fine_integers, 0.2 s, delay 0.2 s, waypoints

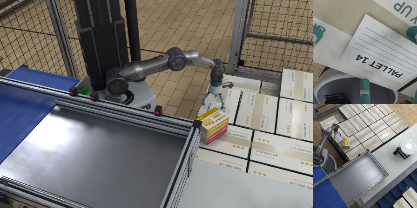R 175 490 425, 0 1 -100, 72 -70 0, 104, tips 0 -59 123, 51 29 123, -51 29 123. Camera 1161 -248 1480, -70 28 -66, 41 91 -4
17540,48991,42526,-28899,-12217,-67,10422,0,-5917,12285,5082,2934,12285,-5072,2928,12306

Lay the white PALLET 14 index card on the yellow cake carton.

17496,48899,41979,-28960,-12113,-70,10361,0,-5949,12291,5101,2930,12275,-5066,2967,12296
